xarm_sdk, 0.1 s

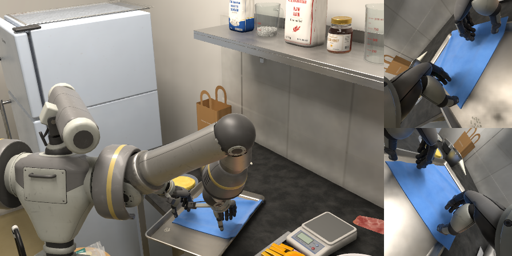R 365 -406 44, 3 -9 -100, 100 1 3, 37, tips 13 14 105, 18 64 105, 3 64 106, -11 64 102, -23 66 92. L 405 -261 44, 7 5 -100, -79 61 -3, 37, tips 12 -14 105, 18 -64 106, 3 -64 105, -11 -65 102, -23 -66 92. Camera -757 -597 886, 89 22 -41, 21 -98 -5
right.set_servo_cartesian([364.7, -406.2, 43.5, 178.5, 4.9, 90.5])
right.set_gripper_position(395)
right.move_thumb(12.7, 14.0, 104.8)
right.move_index(17.5, 63.7, 105.1)
right.move_middle(3.2, 64.5, 105.6)
right.move_ring(-10.7, 64.3, 102.5)
right.move_little(-23.4, 66.5, 92.2)
left.set_servo_cartesian([404.9, -261.0, 44.1, -178.4, 4.8, -127.2])
left.set_gripper_position(392)
left.move_thumb(12.4, -14.3, 104.7)
left.move_index(17.8, -64.0, 105.5)
left.move_middle(3.4, -64.0, 105.1)
left.move_ring(-10.8, -64.5, 102.4)
left.move_little(-22.8, -66.3, 91.7)

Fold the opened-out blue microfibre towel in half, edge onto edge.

right.set_servo_cartesian([363.8, -405.1, 37.5, 178.5, 4.9, 90.5])
right.set_gripper_position(385)
right.move_thumb(12.7, 15.0, 103.8)
right.move_index(17.5, 64.0, 105.9)
right.move_middle(3.2, 63.5, 104.6)
right.move_ring(-10.6, 64.4, 102.4)
right.move_little(-23.4, 65.5, 91.2)
left.set_servo_cartesian([404.8, -262.0, 37.1, -178.5, 4.8, -127.2])
left.set_gripper_position(382)
left.move_thumb(12.4, -15.3, 104.7)
left.move_index(17.8, -63.0, 105.5)
left.move_middle(3.4, -64.1, 105.6)
left.move_ring(-10.8, -63.5, 102.4)
left.move_little(-22.8, -65.3, 91.8)
